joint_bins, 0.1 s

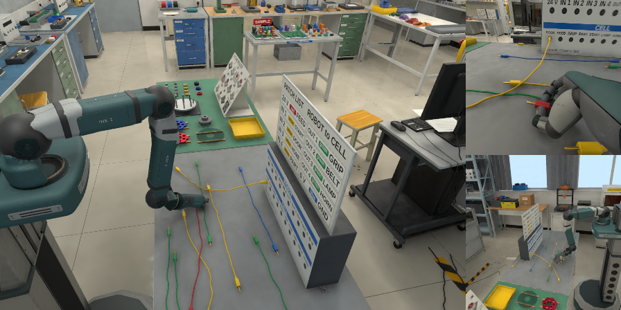R joints -19 84 111 -67 53, 484 184 -3, 22 58 -78, 94 -35 0, 1, tips 18 34 106, 20 57 107, 7 44 72. Torso joints 822. Base. Camera 354 -718 889, 24 78 -58, 96 -29 1

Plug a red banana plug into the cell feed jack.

127 129 128 126 130 0 128 128 128 128 127 128 128 128 127 128 128 128 128
